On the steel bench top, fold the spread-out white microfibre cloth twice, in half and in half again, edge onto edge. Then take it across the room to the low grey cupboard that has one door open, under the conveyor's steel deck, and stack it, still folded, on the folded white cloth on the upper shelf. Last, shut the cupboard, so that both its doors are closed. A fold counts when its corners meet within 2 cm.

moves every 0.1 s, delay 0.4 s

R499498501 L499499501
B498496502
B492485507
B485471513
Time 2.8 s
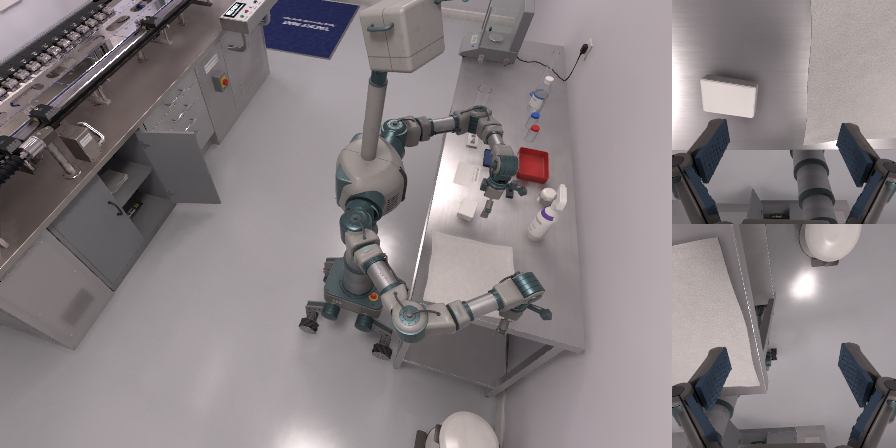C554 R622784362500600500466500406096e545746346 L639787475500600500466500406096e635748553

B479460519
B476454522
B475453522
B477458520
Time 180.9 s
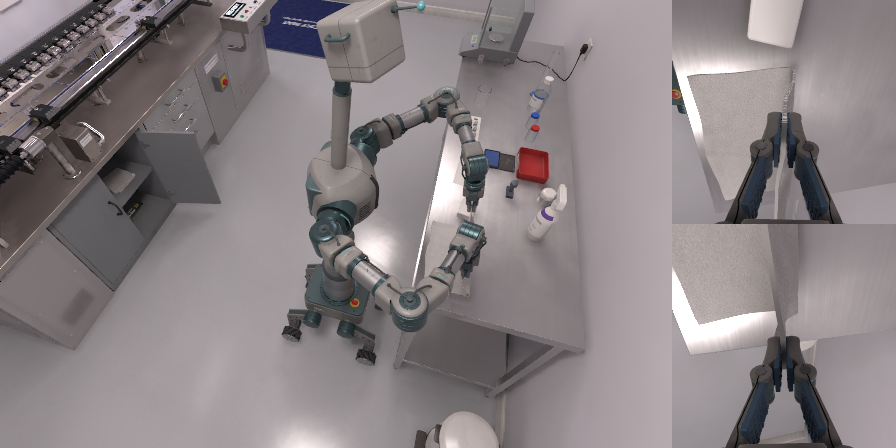C554 R608791407520598494594480473003e544738350 L627791477519598495594480473004e601731558

R477521506499499495500 L477522506499499495500
R480522505499499495500 L480523506499500496500
R483522504499499496500 L483523505499500497500
R486521504499499497500 L485522505499499497500e503511496
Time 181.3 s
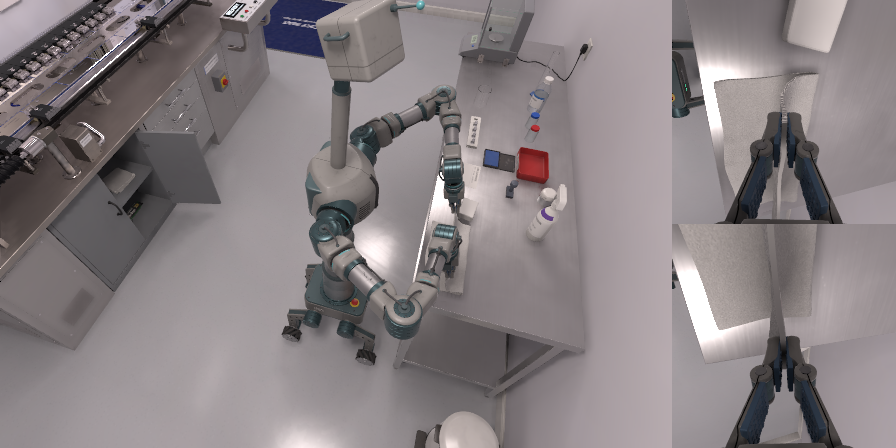C554 R596799410528596492593471475003e540741347 L614799481527596493593472476004e599733563

R488520504499500497500e501511499 L488520503499500497500
R490518503499500497500e502510501 L490518502499500497500
R491517502500500497500e501511502 L490517502499500497500
R491517502500500497500 L491517503
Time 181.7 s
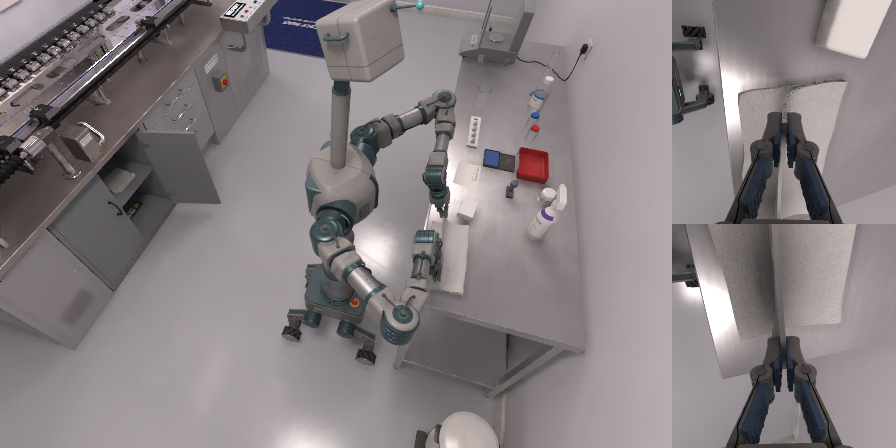C554 R588809413535593491591464477003e538747345 L606809484534594491591465477004e600738564

R494509501 L495509501500500498500
hold
R499499500
hold
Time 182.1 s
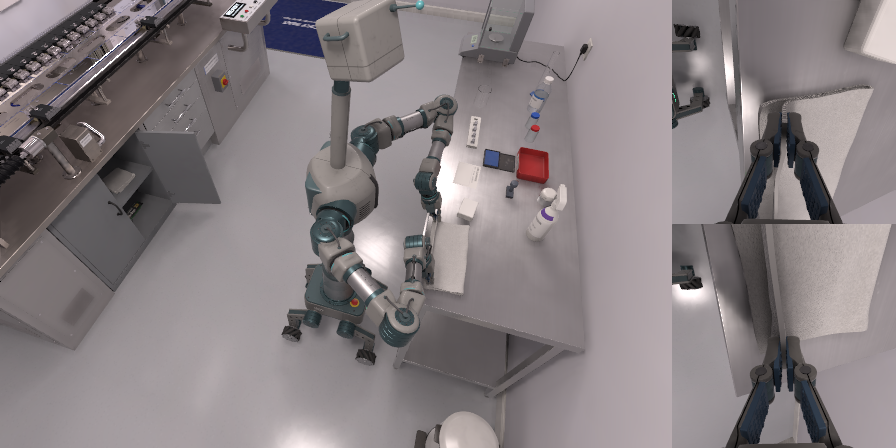C554 R583818414538592490589460477003e539752345 L601819485538592490589461478004e602743562

L499499501
hold
R500499500
R501499500
hold
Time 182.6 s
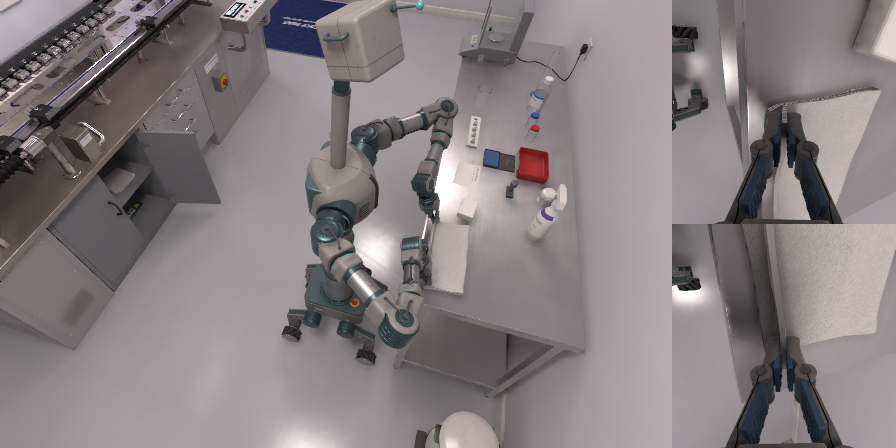C554 R582821414540591491588459478003e539754345 L600821485539591490589459478004e602745561

hold
hold
R509487496500500501500 L510487496500500502500
R520475493500500503500 L521476493500500503500
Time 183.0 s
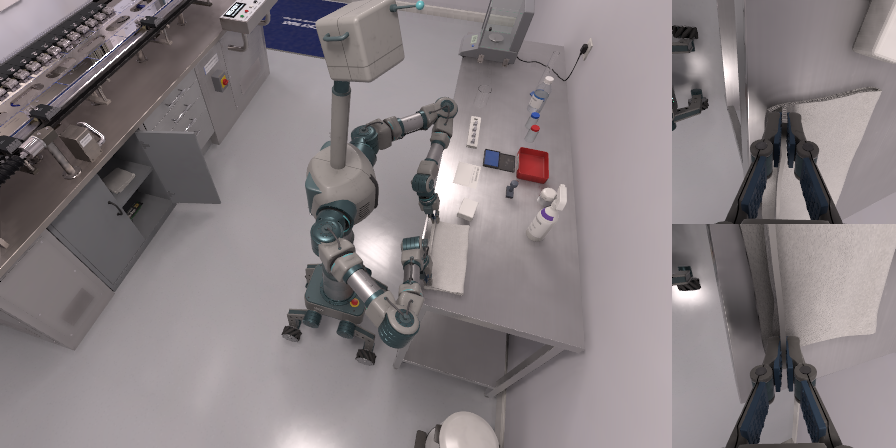C554 R583821414540591491588459478003e539754345 L600821485539591490589459478004e602745561

R525471492501500505500 L525472492501500504500
R525472492501500505500 L524472492501500504500
R525472492501500504500 L524472492501500504500
R525472492501500504500 L525473492501500505500
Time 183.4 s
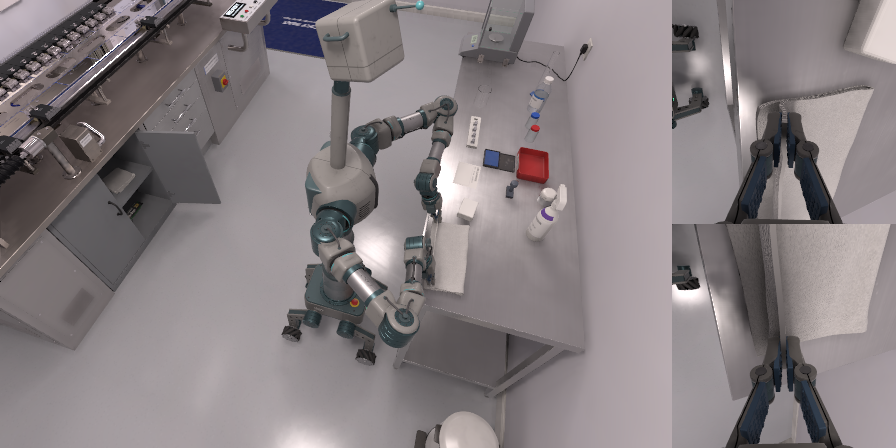C554 R584819413539591490589460478003e539753345 L602819485538592490589461478004e602744562

R525474492501500504500 L526473492501500505500
R526476491501500504500 L527475492501500504500e502488488
R529479491501500504500 L529479491501500504500e504491485
R531483490501500504500 L530483490501500504500e506496482
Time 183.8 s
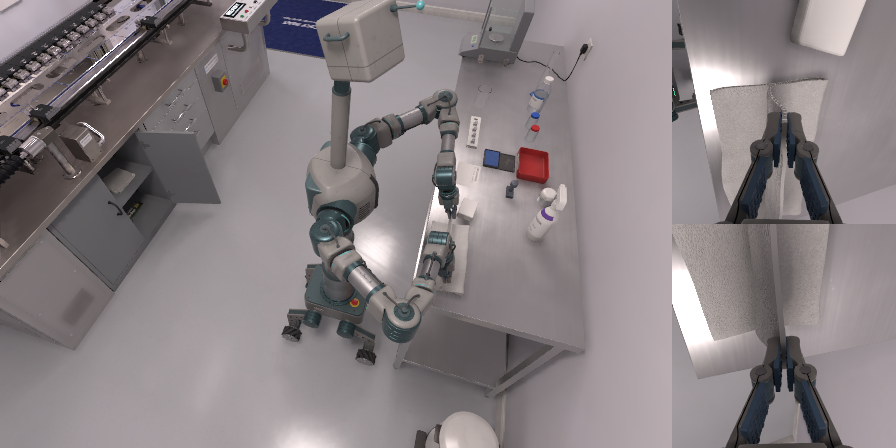C554 R597805409531595492592468477003e539745346 L615806481531595492592468477004e601737562

R532486490500500504500 L532486489501500504500e507498480
R529486491500500503500 L529486490501500503500e506497481
R511488496500501502500 L510488496501500502500
R489491502 L489491503
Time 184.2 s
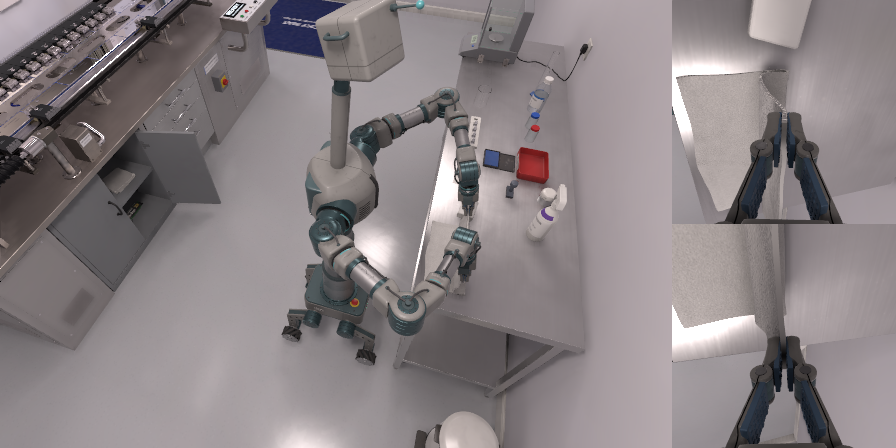C554 R610796405525597494594475477003e543741349 L628797477524597494594475477004e601732558

R473498507500500498500 L475497508499500498500
R466506509500499497500e487499489 L467503509499500496500
R465512509499500497500e488501490 L466510509499500496500
R467515509499500496500 L469515509499500495500
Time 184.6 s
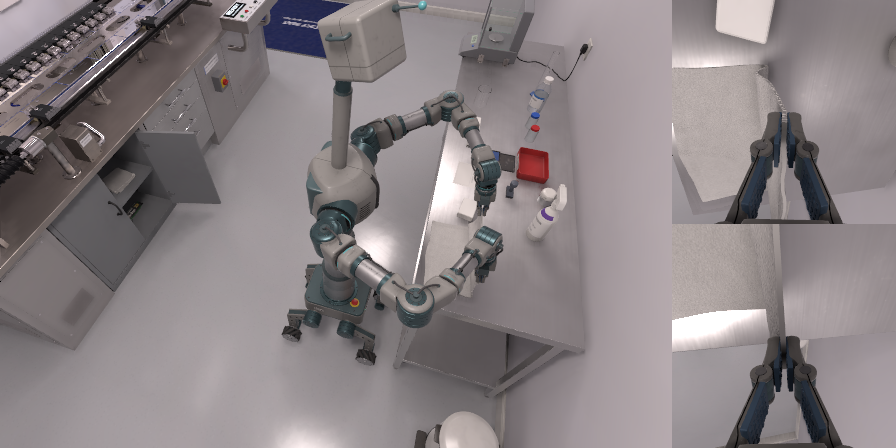C554 R619791402520598494595479476003e548739354 L636792474519598495595480476004e603730552

R469518509499500495500 L470518509499500494500
R471520508499500495500 L470520509499500494500
R474522507499500494500 L473522508499500495500e501508503
R477524506498500494500 L477524506498500495500e502509500
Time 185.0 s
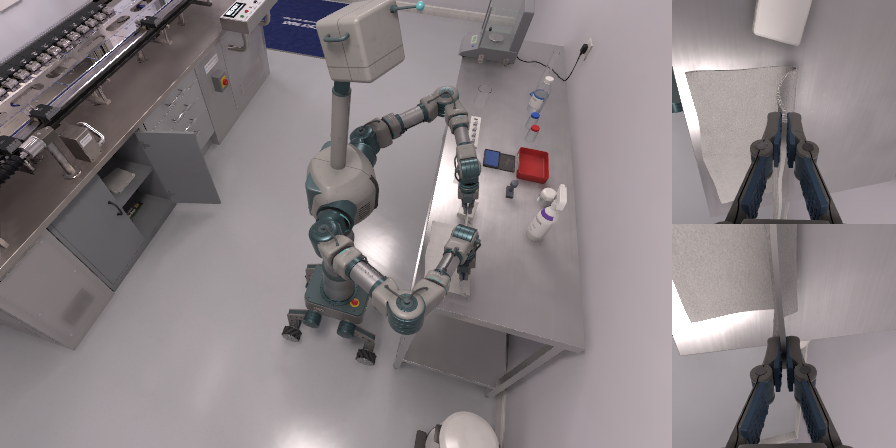C554 R605795406525596493594474477003e542738349 L623795477525597493594474477004e601730558

R480524505498500495500 L481524505498500495500
R482523505499500496500 L483524505499500496500
R486520504499500496500 L486522504499500496500
R488519503499500496500 L489520503499500496500
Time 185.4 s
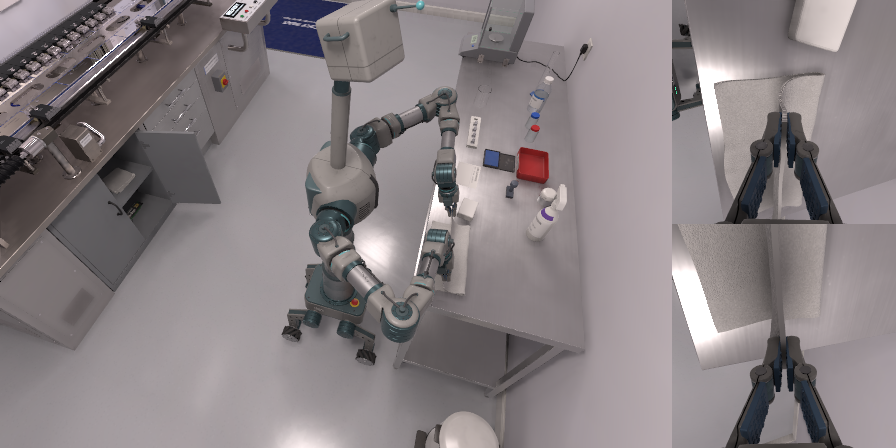C554 R593804410534594491591465477003e538743345 L611805481534594492591465477004e600734562

R489519504499500496500 L490519503499500497500
R490517503499500497500 L491517503499500497500
R493510502500499498500 L494510502
hold
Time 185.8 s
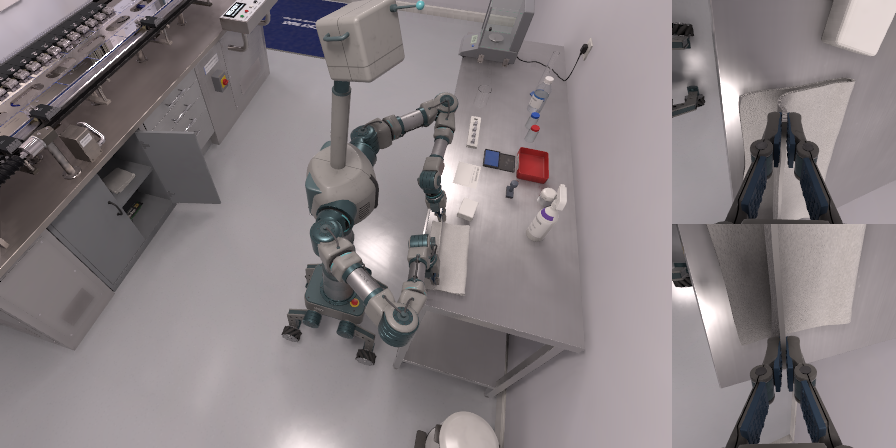C554 R586815411540591489588459478003e538749344 L604816483540591490588459478004e602740561

hold
L499499500
R499498500500501500514 L499499500500500500512
R497498501500501501500 L497498501501500501500
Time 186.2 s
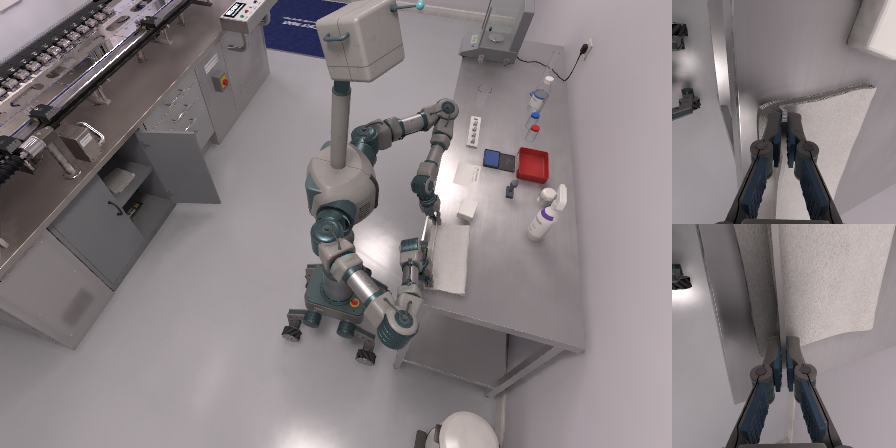C554 R583821413543589489587455479003e538755344 L602822484543590489587456479004e603746560

R494497502500500503520 L494497502501500502521
R491497502501500506500 L491497502502500505500
R489498503502500509503 L489498503503500508503
R487499503503500513500 L487499503503500513500e498493501
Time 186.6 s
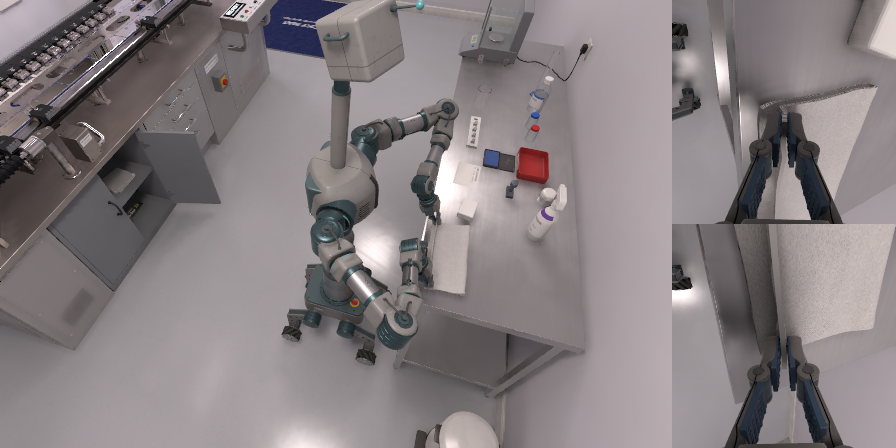C554 R583821412543590489587456478012e538755344 L601822484542590489587456478010e603746560

R485497503504500516512 L485498504504500516512e498492502
R486488504504500516500 L486489504504500516500e497489503
R490479504504500515508 L488480503504501515508
R500478505502495511500 L492479500503505510500
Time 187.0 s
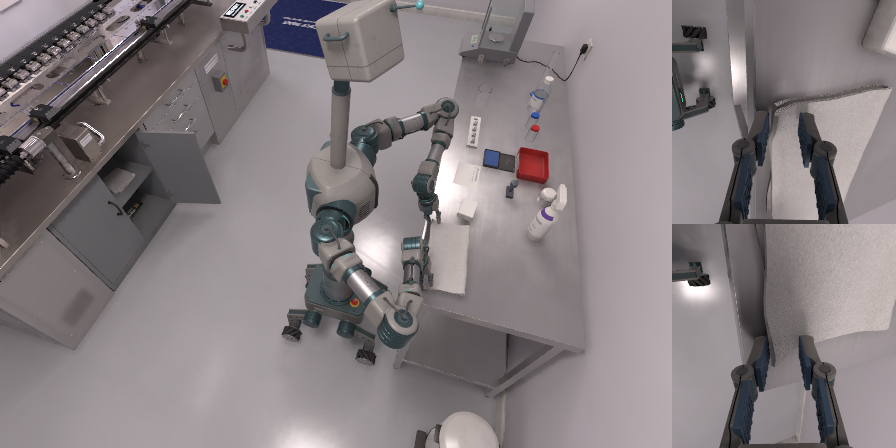C554 R580821413535593490590464477028e538753344 L598821485536593492590463477028e603745560

R511481505501489507500 L496484497502510505500
R518486506500485505500e513490510 L500489496501514501500
R522488507500483504500e515491512 L501493496500516500500e500498499
R523489507500482503500 L500494497500517499500e499496499
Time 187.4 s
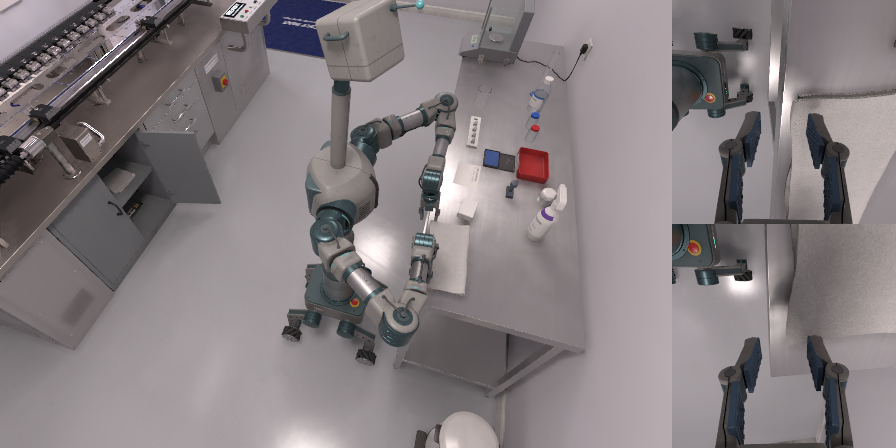C554 R575816415513599496596487476044e538749344 L593817486513599497596486475044e602740561

R523489507499482502504 L500494497500517499504
R523489506499482502500 L500493495500517499500
R523489506500483502504 L501493495500517499505
R521491507500483502500e515496516 L501495496500517499500
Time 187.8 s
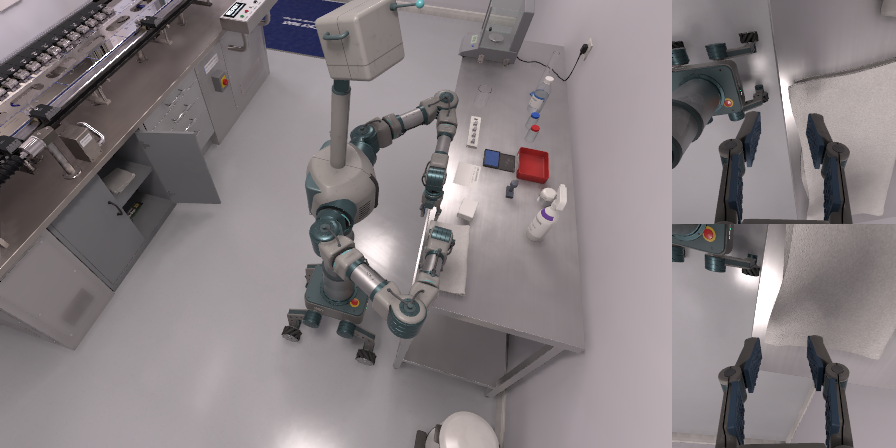C554 R583809418504600499600496500044e543745349 L592812484509600496588490454044e601737561

R521491508499482502500e516495518 L501495496500517499500
R520492510499482502500e516496519 L501495495500517499500
R519494512500483502500 L501496495500516499500
R521495516500483502500 L502496494500516499500
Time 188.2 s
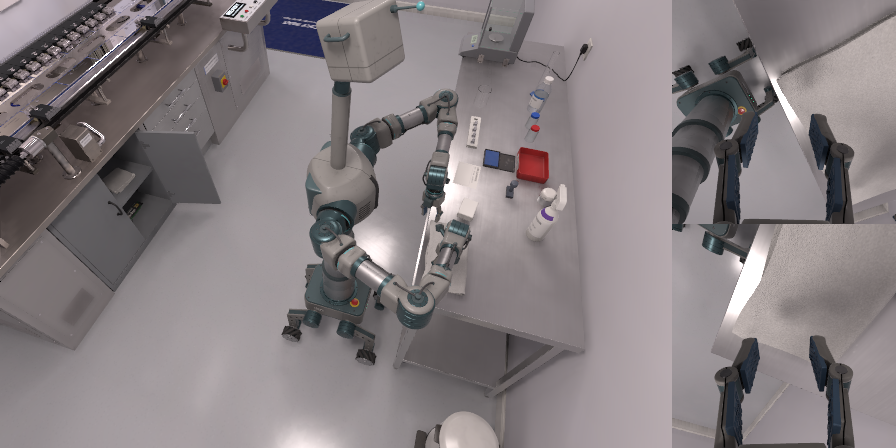C554 R594805420500600498596500527048e549744354 L593810482509599494573489432049e601735561

R521498521499482502500 L503497493500517499500
R520501527499482502500 L504498493500517499500
R519503530500483502500 L505499493500516499500
R518504532500483502500 L506500493500516499500
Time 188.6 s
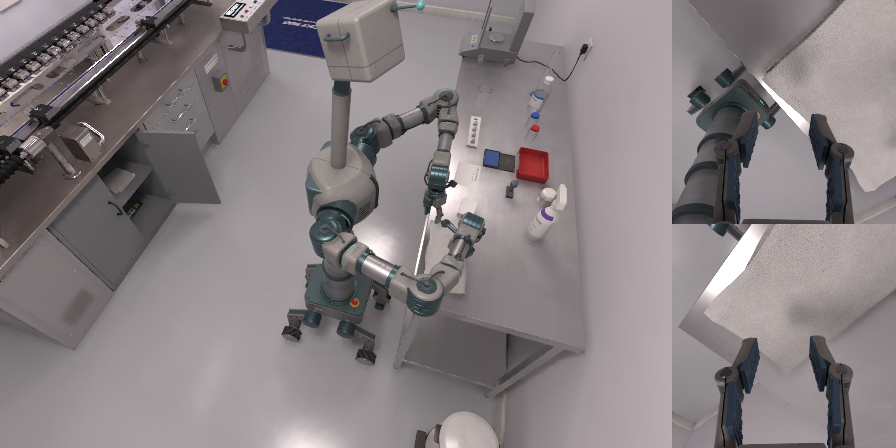C554 R604802425497600497585504552048e556742363 L594809480509599492553488416049e601735560

R518505532500482501500 L506500493500517499500
R517505532499482501500e515504541 L505500493500517499500e502500496
R517505532499482502500e514504544 L505500492499517499500e502500495
R517505531500483502500e511507545 L505500492499517499500
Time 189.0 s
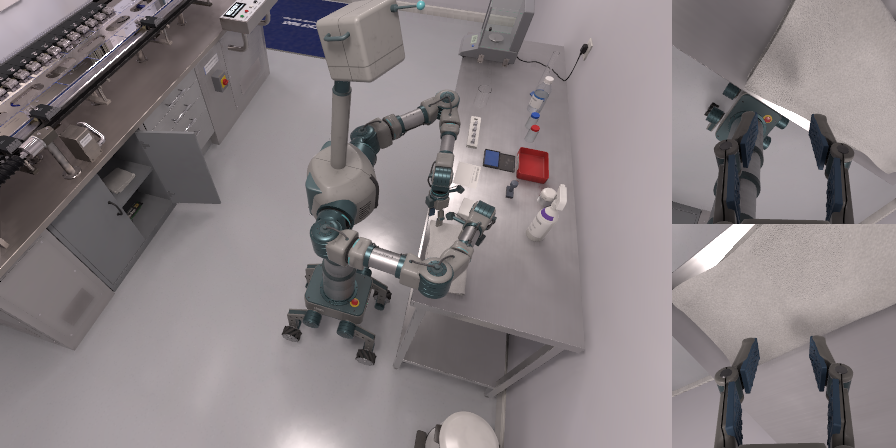C554 R613803437493600495567509573048e566744376 L597808477508599490529488405049e602735559

R517505531500483501500e509508547 L505500493500516499500
R517505531500482501500 L506500492500516498500
R516504529500483501500 L505500492500516498500
R509502517500490500500 L502499495500510499500
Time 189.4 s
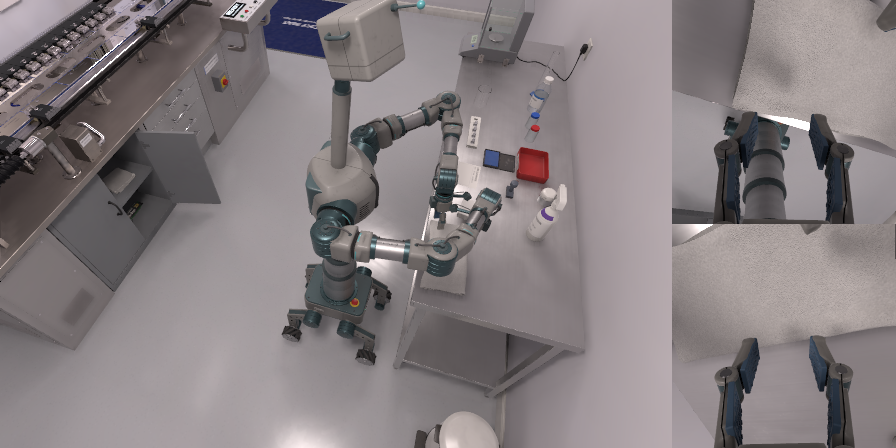C554 R622806452490599491544512589048e573746395 L600809474506599487503487401049e603735557

R502500505
hold
hold
hold
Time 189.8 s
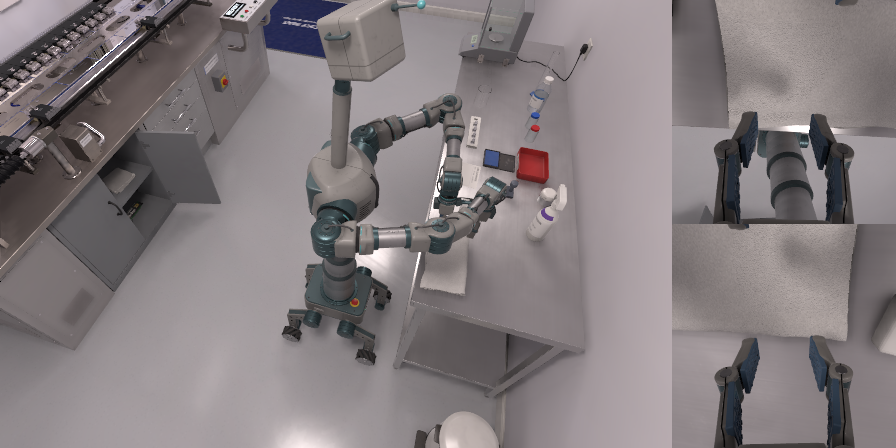C554 R630809465489599489520513597048e575750416 L603810471505599486479487403049e604736555

hold
R497498499 L499499499
L500499499
hold
